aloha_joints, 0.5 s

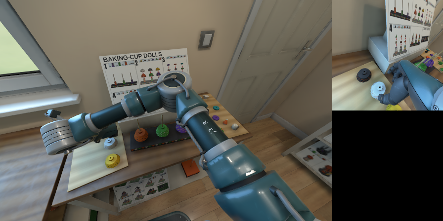R joints 98 -5 -100 97 -117 104 -24, 485 169 859, 25 22 -94, 65 -76 0, 44, tips 15 6 124, 15 87 125, 6 44 74, -10 40 66, -21 39 60. Torso joints 556. Base. Head -14 43. Camera 134 -21 1283, 71 -18 -69, -25 -97 0
[1.702, -0.087, -1.737, 1.698, -2.042, 1.815, -0.422, 0.46, 0.015, 0.006, 0.124, 0.015, 0.087, 0.125, 0.006, 0.044, 0.074, -0.010, 0.040, 0.066, -0.021, 0.039, 0.060, 0.556, 0.000, 0.000, 0.000, -0.251, 0.752]

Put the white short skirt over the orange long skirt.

[1.520, -0.102, -1.719, 1.645, -2.228, 1.852, -0.459, 0.46, 0.015, 0.007, 0.124, 0.015, 0.087, 0.125, 0.006, 0.044, 0.073, -0.010, 0.040, 0.066, -0.021, 0.038, 0.059, 0.552, 0.000, 0.000, 0.000, -0.251, 0.752]
